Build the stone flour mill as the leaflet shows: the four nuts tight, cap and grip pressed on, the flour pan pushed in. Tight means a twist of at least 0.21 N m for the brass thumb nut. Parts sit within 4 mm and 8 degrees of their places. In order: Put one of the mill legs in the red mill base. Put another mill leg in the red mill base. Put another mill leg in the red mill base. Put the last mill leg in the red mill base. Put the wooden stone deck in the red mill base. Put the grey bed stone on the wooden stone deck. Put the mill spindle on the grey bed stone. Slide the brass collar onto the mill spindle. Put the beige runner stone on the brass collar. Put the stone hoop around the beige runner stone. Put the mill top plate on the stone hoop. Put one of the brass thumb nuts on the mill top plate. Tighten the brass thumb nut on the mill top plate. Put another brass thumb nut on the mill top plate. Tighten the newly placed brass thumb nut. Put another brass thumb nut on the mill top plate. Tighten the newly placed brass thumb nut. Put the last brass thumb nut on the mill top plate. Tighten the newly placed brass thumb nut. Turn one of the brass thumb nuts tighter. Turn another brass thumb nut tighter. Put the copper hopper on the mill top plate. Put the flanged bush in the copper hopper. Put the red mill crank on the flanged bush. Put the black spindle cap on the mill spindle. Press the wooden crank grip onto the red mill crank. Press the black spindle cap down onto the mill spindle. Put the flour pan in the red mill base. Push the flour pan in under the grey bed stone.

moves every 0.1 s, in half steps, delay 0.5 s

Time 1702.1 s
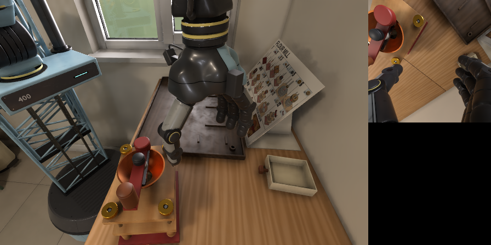C540 R506558310506600497580497560121t500426676i530571678m500571678r470571678e412439366

R562538519496476495500
R562540519496478495500
R560544520497480497500
R559546522499480496500
R556548521498482494500e538542500
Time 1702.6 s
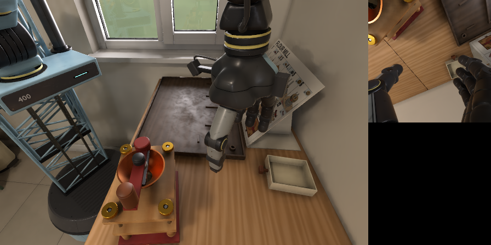C540 R522562313508600497562498579122t500427676i530571678m500572678r470571678e421447362

R555548520498482494500e538542502
R553548521498484494500
R550548521499484496500
R550550521499484496500
R550552521499484496500
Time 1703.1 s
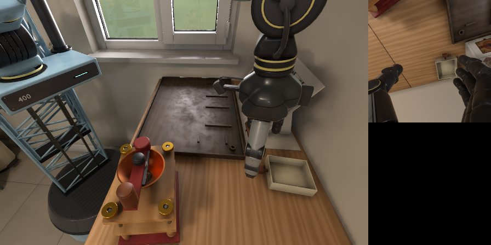C540 R537573318511599497545498590122t500427676i530571678m500572678r470571678e431458360

R548556521498486494500
R541558518499488496500
R528558516
R517556512499498498500
R506542508
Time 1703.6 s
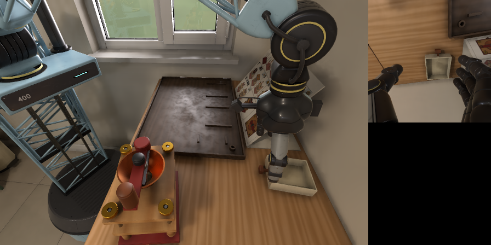C540 R551586323515599497531498595122t500427676i530571678m500572678r470571678e441471359

R502524506
R500510503
hold
hold
hold
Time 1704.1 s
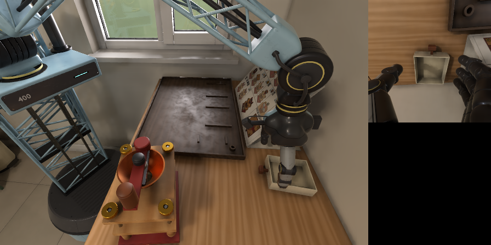C540 R560601328517599498522498597122t500427676i530571678m500572678r470571678e448484359

hold
R500502500500498500500
R500502503
R500506503
R500508503
R500510500
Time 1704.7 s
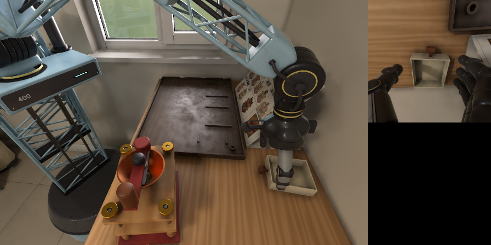C540 R561604329517598498522498597122t500427676i530571678m500572678r470571678e449485360

R499508498
R499508498
R497510500
R498512501
R500512500
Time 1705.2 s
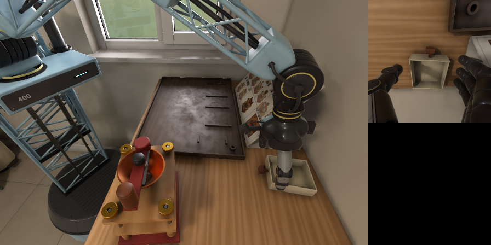C540 R561605329517598498522498598122t500427676i530571678m500572678r470571678e449486360

R499512498
R499514498
R499514498
R500514500
R500514500
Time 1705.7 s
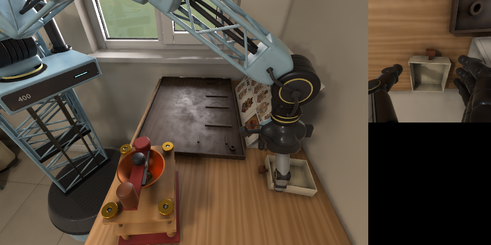C540 R561608329517598498522498598122t500427676i530571678m500572678r470571678e450487359

R501512502
R503510500
R502510499
R499512498
hold
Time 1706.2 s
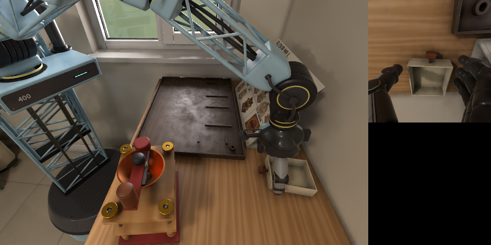C540 R561612329517598498522498598122t500427676i530571678m500572678r470571678e451489359

hold
hold
hold
Rt500502500i500499500m500498500r500499500
Rt500506500i500495500m500494500r500495500
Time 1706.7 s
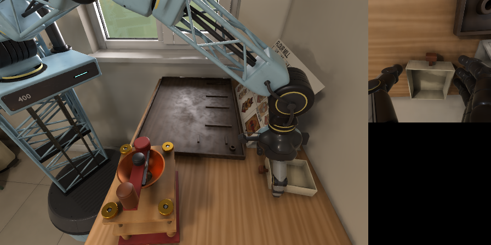C540 R561615329517598498522498598122t500427676i530571678m500572678r470571678e451491358

Rt500509500i500492500m500491500r500492500
Rt500511500i500489500m500489500r500490500
Ri500495500m500494500r500495500
Rt500506500i500495500m500499500r500495500
Rt500498501i500499500m500497501r500498500
Rt500508501i500493500m500491500r500492500
Rt500519500i500489500m500485500r500487500
Rt500524499i500488500m500485500r500487500
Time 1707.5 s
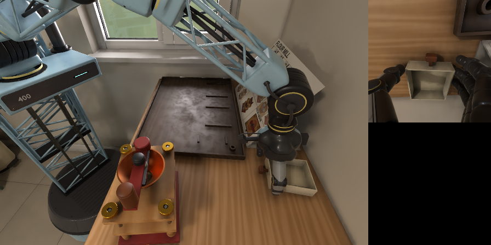C540 R561615329517598498522498598107t500434676i530563678m500564678r470564678e451491358

Rt500528498i500487499m500481499r500483499
Rt500526498
Rt500521499i500496500m500482500r500484500
Rt500515500i500502500m500485500r500487500
Rt500511500i500506500m500488500r500489500
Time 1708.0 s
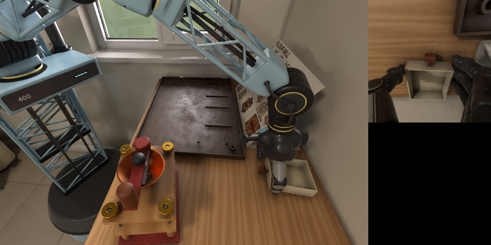C540 R561615329517598498521499598101t500437676i530553678m500561678r470561678e452491359

Rt500507500i500507500m500490500r500491500
Rt500505500i500506500m500491500r500493500
Rt500504500i500505500m500492500r500494500
Rt500504500m500493500r500495500
Rt500503500i500503500m500494500
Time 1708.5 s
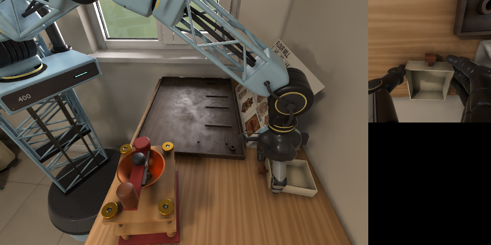C540 R561615329517598498522499598100t500437676i530545678m500561678r470561678e452491359

Rr500496500
Rt500503500
Rt500503501i500501501
Rt500506501i500500501r500495500
Rt500515501i500496500m500491500r500492500
Rt500524500i500490499m500486500r500488500
Rt500529499i500489499m500483500r500485500
hold
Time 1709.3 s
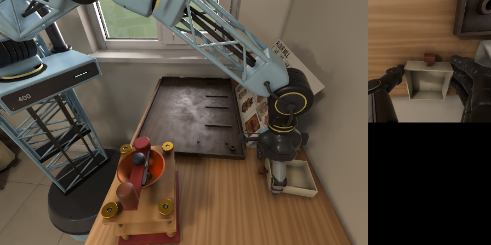C540 R561615329517598498522498598102t500434675i530554678m500559678r470560678e452491358

Rt500528498i500494500m500480499r500482500
hold
hold
hold
hold
hold
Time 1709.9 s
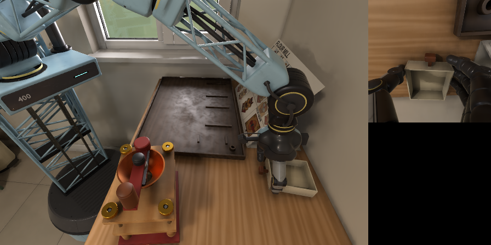C540 R561615329517598497522499598100t500437676i530543677m500560678r470560678e452491359

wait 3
R500496500
R500492500
R500484500
R500478500
R499470498
R497466497
R496462498
R494466499
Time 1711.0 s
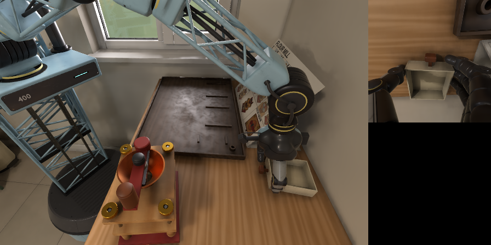C540 R561614329517598498522499598100t500438676i530541677m500561678r470561678e451491359

R496478501
R497490500
hold
hold
R494490499
